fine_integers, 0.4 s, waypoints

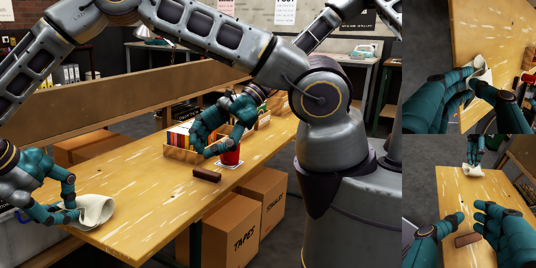R 418 376 146, -21 74 -64, 84 47 26, 25, tips 0 -28 232, 37 25 235, 0 25 234, -37 25 235. L 265 816 49, 40 -42 -81, 56 -59 58, 1, tips 0 14 231, 37 0 232, 0 -15 237, -37 -2 232. Camera -665 612 580, 92 -19 -33, -20 -98 1
41767,37551,14562,-11035,-21576,-8288,2455,0,-2767,23167,3685,2484,23497,0,2518,23448,-3685,2464,23462,26453,81628,4943,23623,9519,3047,52,0,1381,23114,3685,14,23223,0,-1501,23685,-3685,-248,23186

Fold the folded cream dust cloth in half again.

41694,37585,14589,-11040,-21572,-8292,2458,0,-2760,23206,3685,2601,23492,0,2570,23441,-3685,2429,23473,26194,81856,5425,23577,9558,3032,2520,0,2747,23231,3685,-2511,23477,0,-2505,23488,-3685,-2436,23489
